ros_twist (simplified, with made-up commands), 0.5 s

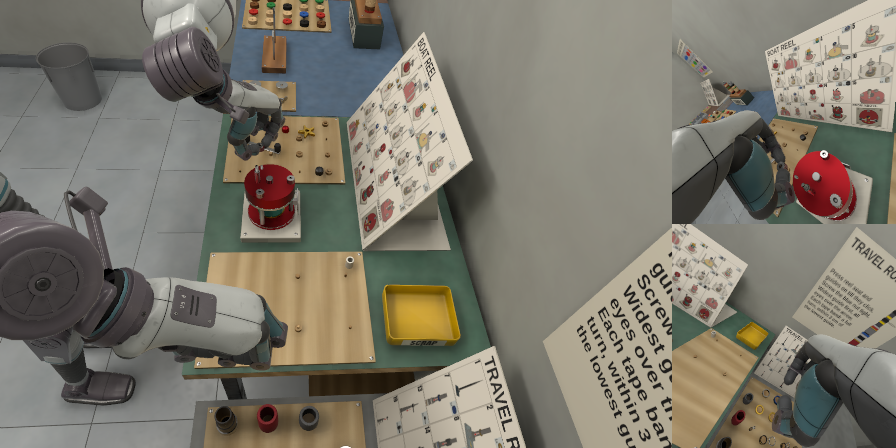R 572 -405 228, 1 0 -100, 100 -1 1, 10, tips 24 37 133, 26 79 135, 9 55 92. L 585 35 157, 0 -1 -100, -62 -78 1, 2, tips 24 -41 134, 27 -73 135, 9 -55 82. Base. Camera 643 -603 728, 11 62 -78, 99 -7 8

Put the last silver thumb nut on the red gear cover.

right_twist: {linear: {x: 0.000, y: 0.001, z: 0.001}, angular: {x: 0.00, y: 0.00, z: 0.00}}
right_gripper: {position: 0.010}
right_thumb: {thumb_x: 0.000, thumb_y: 0.000, thumb_z: 0.000}
right_index: {index_x: 0.000, index_y: 0.000, index_z: 0.000}
right_middle: {middle_x: 0.000, middle_y: 0.000, middle_z: 0.000}
left_twist: {linear: {x: 0.001, y: -0.004, z: -0.068}, angular: {x: 0.00, y: 0.00, z: 0.00}}
left_gripper: {position: 0.000}
left_thumb: {thumb_x: 0.000, thumb_y: 0.000, thumb_z: 0.000}
left_index: {index_x: 0.000, index_y: 0.000, index_z: 0.000}
left_middle: {middle_x: 0.000, middle_y: 0.000, middle_z: 0.000}
cmd_vel: {linear: {x: 0.000, y: 0.000}, angular: {z: 0.000}}
